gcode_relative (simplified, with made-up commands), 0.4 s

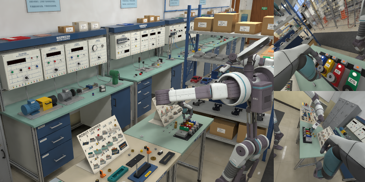R 598 -401 384, 0 0 -100, 17 99 0, 22, tips 24 29 133, 25 88 135, 9 54 92. L 535 114 113, 0 0 -100, 11 99 0, 10, tips 11 -36 153, 34 -77 155, 9 -55 87. Base. Camera -1105 1653 1169, 81 -49 -34, -52 -86 0

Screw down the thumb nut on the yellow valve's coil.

T1 G91 G1 X0.0 Y0.0 Z0.0 A0.0 B0.0 C0.0 S21.9
T2 G91 G1 X0.0 Y0.0 Z0.0 A0.0 B0.0 C0.0 S0.0
T2 M100 (thumb) 6.0 -15.3 -2.8
T2 M100 (index) -3.1 16.1 -2.7
